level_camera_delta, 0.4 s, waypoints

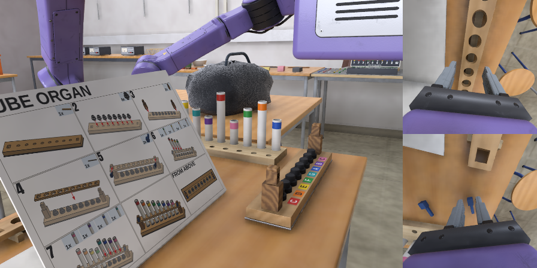R -138 291 901, 0 100 0, -99 0 13, 28. L -270 281 670, 0 100 0, -87 0 49, 62. Base. Camera 330, -1 27 96, 100 2 0

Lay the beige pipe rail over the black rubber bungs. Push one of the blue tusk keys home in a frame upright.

R499522498499499501500 L499525501 B500500500
